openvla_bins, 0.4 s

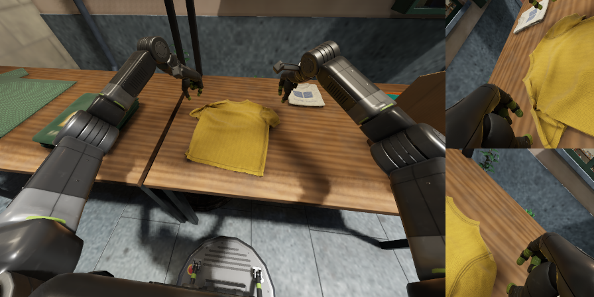R 252 -222 631, 2 56 83, -4 -83 56, 19, tips 15 23 124, 15 71 125, 6 43 74, -10 40 66, -21 39 60. L -124 -230 643, -4 55 84, -80 49 -36, 17, tips 15 -24 125, 15 -70 126, 7 -43 73, -9 -39 65, -21 -39 59. Base. Camera 1292, -1 -61 -79

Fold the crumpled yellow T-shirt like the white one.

133 131 123 128 127 127 49 128 128 128 128 128 128 128 128 128 128 128 128 128 128 128 123 129 125 128 126 125 47 128 128 128 128 128 128 127 127 129 128 127 129 128 128 128 128 128 128
